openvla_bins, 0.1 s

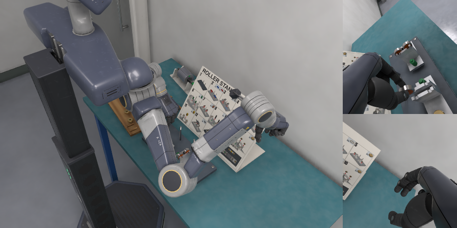R 306 70 1000, 0 70 72, 79 -43 43, 37, tips 15 21 124, 24 73 125, 6 73 125, -10 41 66, -22 39 60. L -21 42 1323, 1 70 71, -64 -55 54, 0, tips 15 -35 125, 16 -55 126, 7 -45 63, -10 -42 56, -22 -42 51. Base. Camera 1130, 0 -70 -71

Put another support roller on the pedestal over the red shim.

128 128 128 128 128 128 99 128 128 128 128 128 128 128 128 128 128 128 128 128 128 128 128 129 128 128 128 128 0 128 128 128 128 128 128 128 128 128 128 128 128 128 128 128 128 128 128
